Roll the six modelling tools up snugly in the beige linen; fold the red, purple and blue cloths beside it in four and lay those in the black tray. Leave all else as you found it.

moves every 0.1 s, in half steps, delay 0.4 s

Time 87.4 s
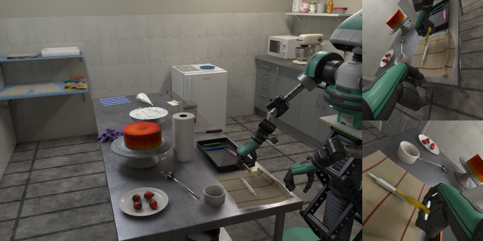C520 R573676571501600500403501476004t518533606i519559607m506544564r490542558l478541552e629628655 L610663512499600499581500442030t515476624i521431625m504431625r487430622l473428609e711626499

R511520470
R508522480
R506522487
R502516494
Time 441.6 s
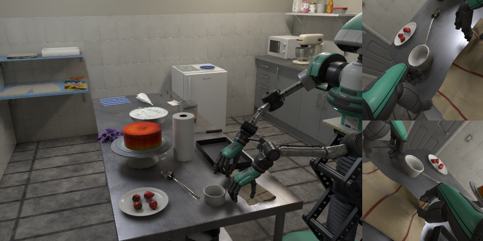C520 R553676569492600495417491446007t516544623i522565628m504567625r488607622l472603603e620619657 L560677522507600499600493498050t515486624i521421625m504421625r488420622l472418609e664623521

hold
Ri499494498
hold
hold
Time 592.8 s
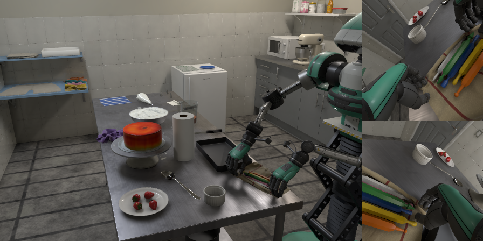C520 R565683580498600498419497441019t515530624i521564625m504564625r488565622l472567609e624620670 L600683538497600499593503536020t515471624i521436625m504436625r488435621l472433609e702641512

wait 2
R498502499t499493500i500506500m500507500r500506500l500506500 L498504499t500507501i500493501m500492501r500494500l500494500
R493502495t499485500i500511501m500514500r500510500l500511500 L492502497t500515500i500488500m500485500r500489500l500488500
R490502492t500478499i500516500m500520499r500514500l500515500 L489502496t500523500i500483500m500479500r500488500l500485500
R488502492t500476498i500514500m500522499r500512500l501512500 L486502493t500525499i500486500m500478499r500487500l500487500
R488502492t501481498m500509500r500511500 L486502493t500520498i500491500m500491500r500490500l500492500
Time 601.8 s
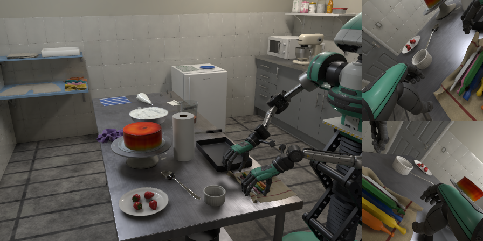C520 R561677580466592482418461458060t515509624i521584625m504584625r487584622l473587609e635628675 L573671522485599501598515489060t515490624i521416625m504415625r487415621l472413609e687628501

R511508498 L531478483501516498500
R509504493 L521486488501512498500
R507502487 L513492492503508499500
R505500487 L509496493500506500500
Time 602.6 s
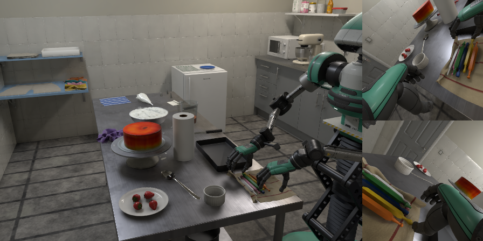C520 R565679579464591481419459458059t514510624i521584625m504584625r487584622l473587609e638631675 L585662515486599504593515467060t515490624i521416625m504415625r487415621l472413609e697622490

R505500487 L504496495500506500500
R504502489 L503498497
L503498497501502498500
R501502498t502499501
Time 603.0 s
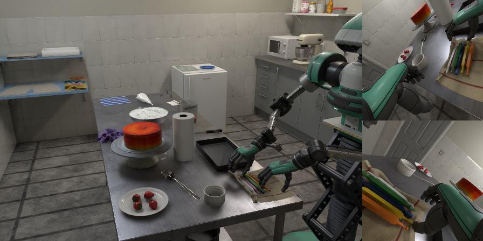C520 R566679577464591482419459459059t514510624i521584625m504584625r487584622l473587609e637631673 L587661514486599505592515463060t515490624i521416625m504415625r487415621l472413609e698621489

Rt502498501
hold
hold
hold
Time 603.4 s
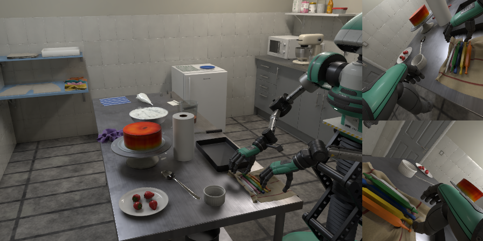C520 R566679575464591482419459458059t515510624i521584625m504584625r487584622l473587609e637632672 L588661513487599505591514461060t515490624i521416625m504415625r487415621l472413609e698620489

Rt501497500
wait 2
R499502502
R499502504t501496499
R497502509
R497502514
R497502516 L500498500
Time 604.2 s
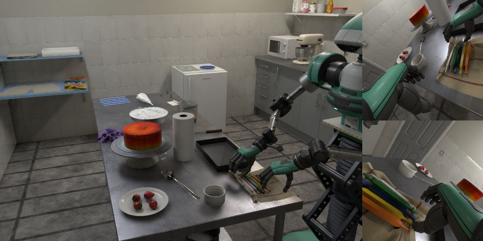C520 R566679575464591482419459458059t515510625i521584625m504584625r487584622l473587609e637632672 L587661513487599505591514461060t515490624i521416625m504415625r487415621l472413609e698620489

R497502516
R494502517t499498500
R494502517
R495502515
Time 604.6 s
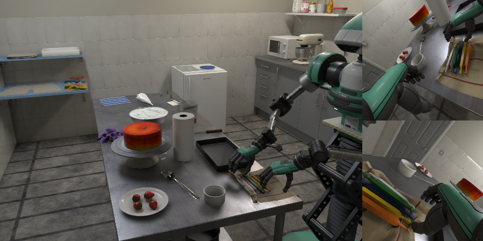C520 R566679577464591482419459458060t516509624i521584625m504584625r487584622l473587609e637631674 L587661513487599505591514461060t515490624i521416625m504415625r487415621l472413609e698620489

R496502511t498499500
hold
Rt498499501
hold
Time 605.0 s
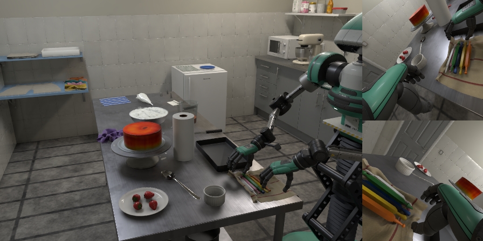C520 R565679580464591481419459459060t516508624i521584625m504584625r487584622l473587609e637630676 L587661513487599505591514461060t515490624i521416625m504415625r487415621l472413609e698620489

hold
R499498502t499499500i500499500m500499500r500499500
R500492500t500505500i500493500m500493500r500493500l500494500
R501484498500500500500t500510499i500488500m500488500r500488500l500489500
R503480492501500496500t500510500i500489500m500488500r500488500l500490500
R505478480506502489500t500510500i500495500m500495500r500495500l500492500
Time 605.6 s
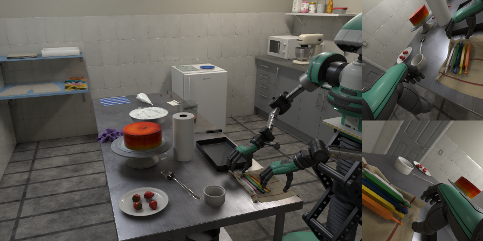C520 R565679581464591482419459459060t515509625i521584625m504584625r487584622l473587609e637630677 L588661513487599505591514461060t515490624i521416625m504415625r487415621l472413609e698620489

R510478465508504482500t500503500i500497500m500497500r500497500l500496500
R513478456512504479500t500504500
R516482455512504477500t500503499i500497500m500497500
R516486455510506478500t500502500i501500500m500499500
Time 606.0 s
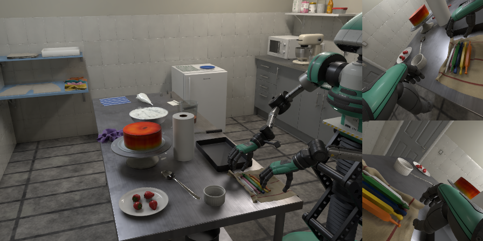C520 R565676580466592482418461458039t515518625i521572625m504572625r487572622l473576610e635629676 L587661513487599505591514461060t515490624i521416625m504415625r487415621l472413609e698620489

R516494455509506480500
R515498457508504484500i500501500e481494445
R515502457507504486500
R515504457507504487500
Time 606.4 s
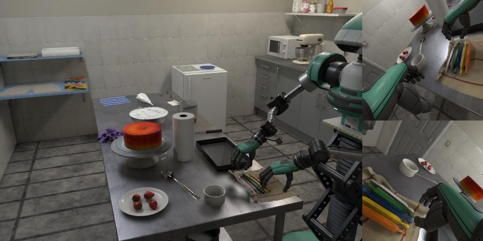C520 R568673571480598491412478459031t515523624i521569625m504570625r487571622l473573610e630628665 L587661513487599505591514461060t515490624i521416625m504415625r487415621l472413609e698620489

R515504457504504489500
R512504466503504491500
R508502477503504492500
R504500489
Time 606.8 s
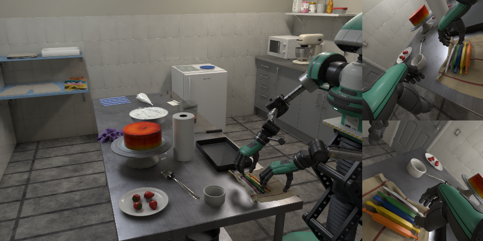C520 R572673562492600497408491461032t515523625i521570625m504570625r487571622l473573610e627628653 L587661513487599505591514461060t515490624i521416625m504415625r487415621l472413609e698620489

hold
hold
Rt500503500i500498500m500497500r500496500l500498500
R502504501500498500500t500505500i500496500m500495500r500495500l500496500
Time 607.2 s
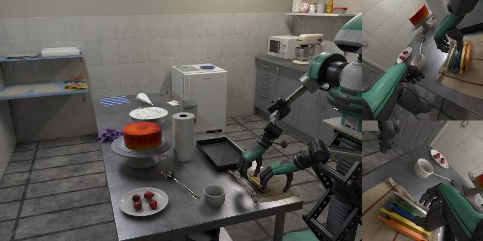C520 R574674556498600499407498464032t515523625i521570625m504570625r487571622l473573610e627627646 L587661513487599505591514461060t515490624i521416625m504415625r487415621l472413609e698620489

R503508503i500496500m500496500l500496500
R505510504t500504499i500499500m500499500l500497500
R503510503t500501500i500499500m500499500
R502512501t500503499i500499500
R500512500t501508498i500496499m500497499
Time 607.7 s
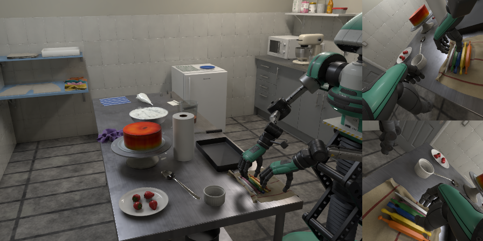C520 R575674556498600499407498463025t515527625i521568625m504567625r487567622l472570610e627628647 L587661513487599505591514461060t515490624i521416625m504415625r487415621l472413609e698620489

R500510500t500499500i500499500m499500500
R500510500m500501500
R502510501
R502506501
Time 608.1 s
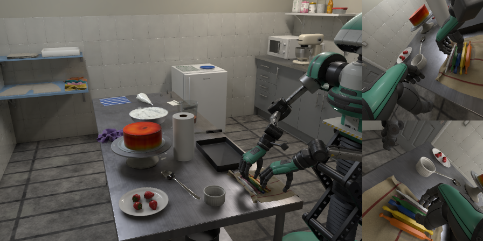C520 R575677556498600499407498463021t515530624i521566625m504565625r487566622l472568610e628629647 L587661513487599505591514461060t515490624i521416625m504415625r487415621l472413609e698620489

R502504501
R500504500
R500506500
hold
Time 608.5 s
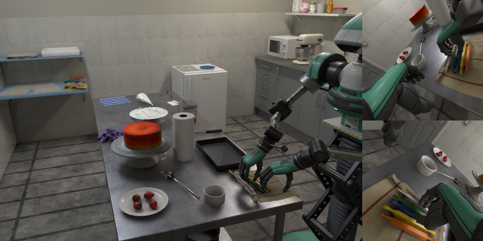C520 R575679556498600499407498463022t515529624i521565625m504566625r487566622l472568610e628629647 L587661513487599505591514461060t515490624i521416625m504415625r487415621l472413609e698620489

R501504498
R500500500
hold
hold
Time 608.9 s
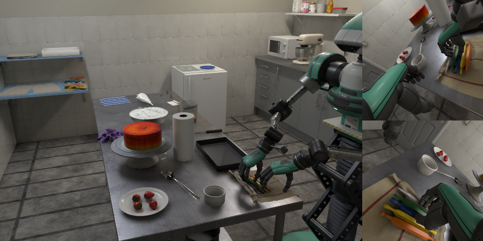C520 R575680557498600499407498463022t515528624i521565625m504566625r487566622l472568610e629629647 L587661513487599505591514461060t515490624i521416625m504415625r487415621l472413609e698620489

hold
hold
hold
Rt500502500i500498500m500497500r500496500l500496500
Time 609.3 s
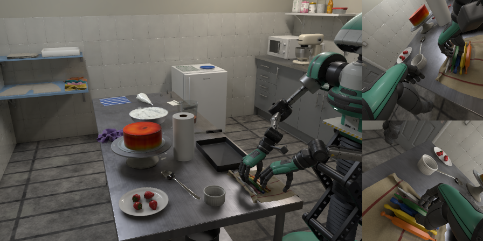C520 R575680556498600499407498463022t515528624i521565625m504566625r487566622l472568610e629629647 L587661513487599505591514461060t515490624i521416625m504415625r487415621l472413609e698620489

R500498500t500504500i500496500m500495500r500494500l500494500
Rm500495500r500494500l500494500
Rt500504500i500496500m500495500r500494500l500494500
Rt500503500i500496500m500495500r500494500l500494500
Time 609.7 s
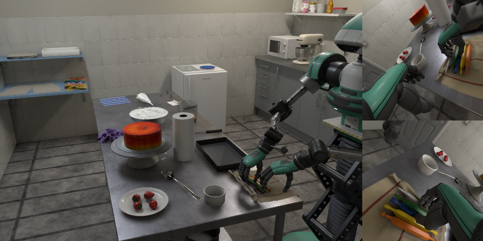C520 R575680556498600499407498463020t515529624i521564625m504564625r487564622l472566610e629629647 L587661513487599505591514461060t515490624i521416625m504415625r487415621l472413609e698620489

Rt500504500i500496500m500499500r500494500l500494500
Rt500499500m500501500r500494499l500494499
Rt500505498i500499499m500499499r500498499l501498499
Rt501511497i500496499m500497499
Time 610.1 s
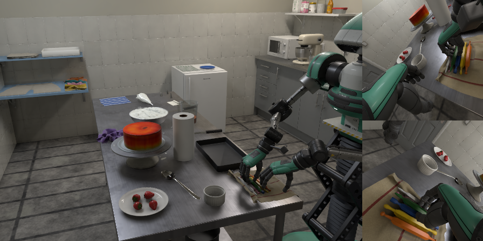C520 R575680556498600499407498463012t515532624i521559625m504558626r487556622l472558610e629629647 L587661513487599505591514461060t515490624i521416625m504415625r487415621l472413609e698620489

Rt501515495i500495498m500496498r500501500
Rt500513496i500494498m500497499r501499499
Ri500492497m500496499r501498499
hold
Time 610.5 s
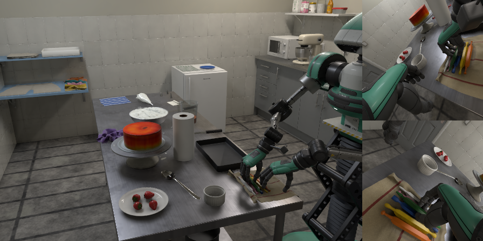C520 R575680556498600499407498463011t516533624i521559625m504558625r487555622l473555609e629629647 L587661513487599505591514461060t515490624i521416625m504415625r487415621l472413609e698620489

hold
hold
hold
hold
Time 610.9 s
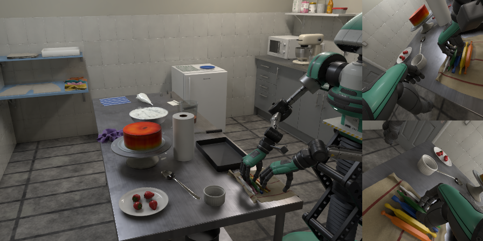C520 R575680556498600499407498463009t516534624i521559625m504557625r488555622l473555609e629629647 L587661513487599505591514461060t515490624i521416625m504415625r487415621l472413609e698620489

hold
R500496500
R501492498
R501488498
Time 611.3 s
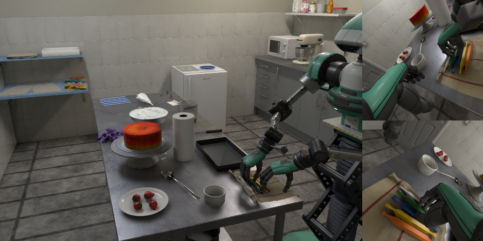C520 R575680556498600499407498463009t516534624i521559625m504557625r488555622l473555609e629629647 L587661513487599505591514461060t515490624i521416625m504415625r487415621l472413609e698620489

R502486501
R507486505
R513490507
R521494507501498498500
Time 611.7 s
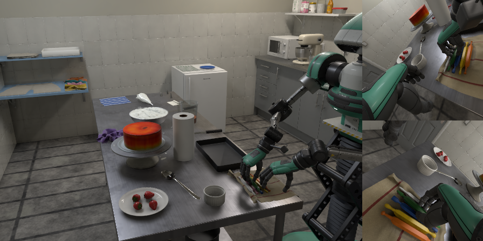C520 R575678556498600499407498463009t516534624i521559625m504557625r488555622l473555609e628629647 L587661513487599505591514461060t515490624i521416625m504415625r487415621l472413609e698620489

R525498509
R527500507
R525500507500498500500
R519504507
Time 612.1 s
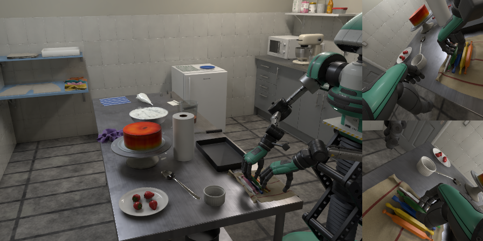C520 R578676557499600499407498462009t516534624i521559625m504557625r488555622l473555609e629629649 L587661513487599505591514461060t515490624i521416625m504415625r487415621l472413609e698620489

R513506505
R506508502
R502508501
hold
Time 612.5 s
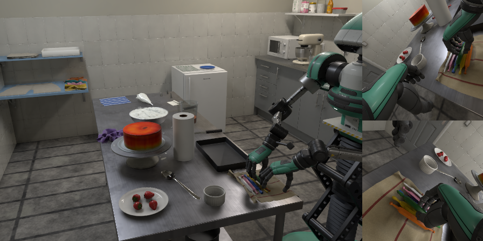C520 R583677559499600499408499461009t516534624i521559625m504557625r488555622l473555609e630631651 L587661513487599505591514461060t515490624i521416625m504415625r487415621l472413609e698620489

hold
Rt499512497m501496498r500499500
hold
hold
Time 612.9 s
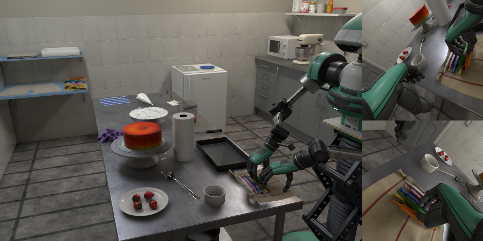C520 R583678559499600500408499461009t516534624i521559625m504557625r488555622l473555609e631631652 L587661513487599505591514461060t515490624i521416625m504415625r487415621l472413609e698620489

R500498500500494500500
R500498500500490500500
R500500500500488500500
R500500500500486500500
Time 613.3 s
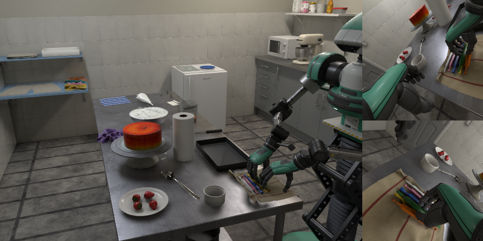C520 R584678559499600500408499461009t516534624i521559625m505557625r488555622l473555609e631631652 L587661513487599505591514461060t515490624i521416625m504415625r487415621l472413609e698620489

R500500500
R500502500
hold
R500502500
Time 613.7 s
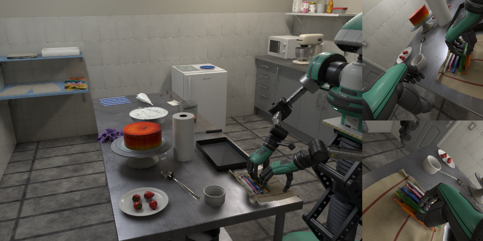C520 R584678559499600500411499454009t516534624i521559625m505557625r488555622l473555609e630631653 L587661513487599505591514461060t515490624i521416625m504415625r487415621l472413609e698620489

R500502500
R500504500
hold
R502504501
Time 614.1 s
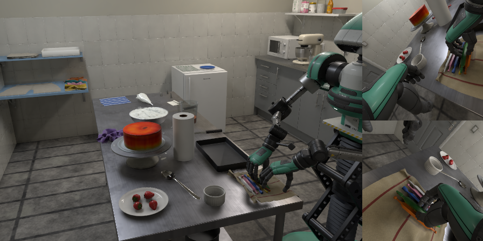C520 R583679559499600500412499452009t516534624i521559625m505557625r488555622l473555609e630631653 L587661513487599505591514461060t515490624i521416625m504415625r487415621l472413609e698620489

R502504501
R500504500
R500498500
hold
